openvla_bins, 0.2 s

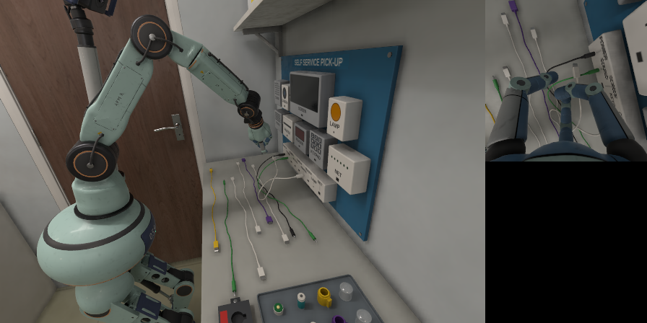R 98 -66 978, 30 53 79, 83 26 -49, 22, tips 0 -23 146, -10 -5 127, -19 11 147. Base. Camera 539, -9 -90 -42

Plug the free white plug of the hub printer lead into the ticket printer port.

131 130 129 121 107 108 39 128 128 128 128 128 128 128 128 128 128 128 128
